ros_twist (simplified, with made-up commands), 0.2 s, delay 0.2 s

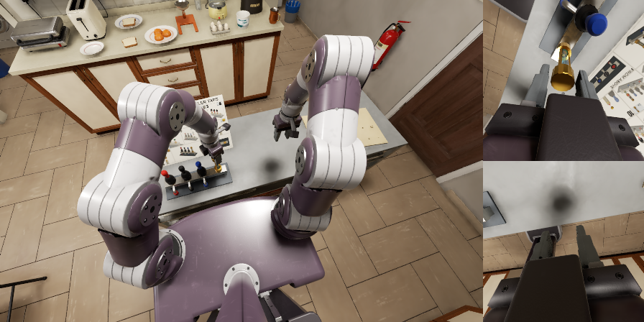R 394 -308 1076, 0 1 -100, 1 -100 -1, 40. L 400 -9 1023, 0 0 -100, 93 37 0, 44. Base. Camera 4 -19 1713, 45 -12 -89, -27 -96 0

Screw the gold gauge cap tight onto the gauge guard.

right_twist: {linear: {x: 0.000, y: 0.000, z: 0.000}, angular: {x: 0.00, y: 0.00, z: 0.00}}
right_gripper: {position: 0.040}
left_twist: {linear: {x: 0.001, y: -0.001, z: -0.002}, angular: {x: 0.00, y: 0.00, z: 0.01}}
left_gripper: {position: 0.044}
cmd_vel: {linear: {x: 0.000, y: 0.000}, angular: {z: 0.00}}
